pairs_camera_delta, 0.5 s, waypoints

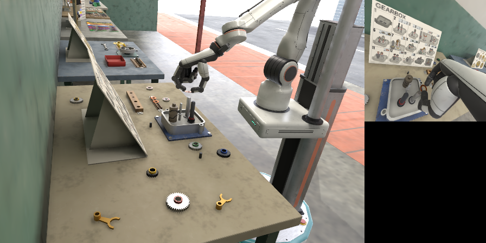R 24 -119 1119, -16 93 32, -97 -21 15, 6, tips 24 47 154, 25 86 156, 9 63 95, -14 59 85, -31 57 77. Base. Camera 534, 9 -89 -45

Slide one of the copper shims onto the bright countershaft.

position x=+6 y=+16 z=-1 rotation rx=-0.3 ry=+0.8 rz=-0.4 grip=-6 thumb thumb_x=+0 thumb_y=+3 thumb_z=-1 index index_x=+0 index_y=-2 index_z=-2 middle middle_x=+0 middle_y=+0 middle_z=-1 ring ring_x=+0 ring_y=+0 ring_z=+0 little little_x=+0 little_y=+0 little_z=+0
